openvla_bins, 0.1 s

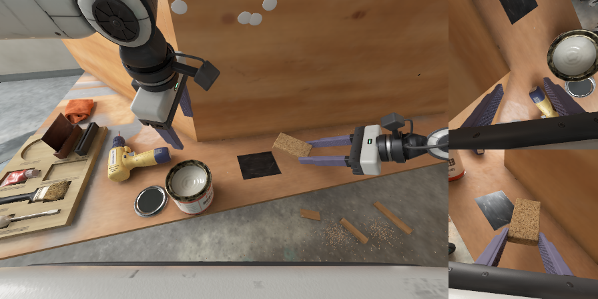R 267 9 483, -60 7 80, 54 -71 46, 61. L -107 -54 387, -3 35 94, -18 92 -35, 87. Base. Head 0 51. Camera 1364, 0 -62 -78

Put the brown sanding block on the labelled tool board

108 130 126 128 117 115 102 146 134 132 122 127 122 172 128 128 128 128 128
